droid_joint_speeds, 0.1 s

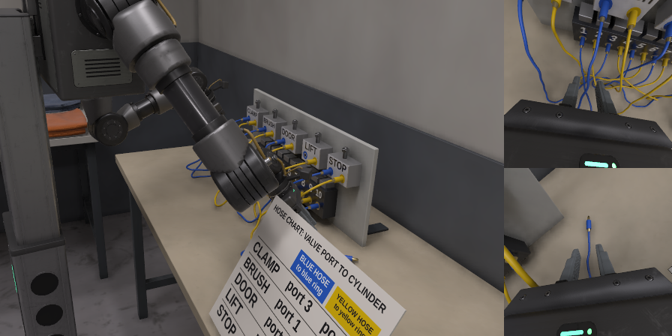R joints 26 36 -72 97 25 -80 80, 510 -307 94, 54 -36 -76, -56 -83 0, 30. L joints 6 -4 3 112 -16 -89 6, 529 221 198, 50 -6 -87, -11 -99 0, 30. Torso joints 945. Base. Camera -190 -1161 687, 48 80 -37, 86 -51 3

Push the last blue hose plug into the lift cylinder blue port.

[-0.13, -0.27, 0.64, -0.51, -0.26, 0.14, -0.07, 0.73, -0.01, 0.00, -0.01, 0.02, 0.00, -0.01, 0.01, 0.73, 0.000, 0.000, 0.000, 0.00]
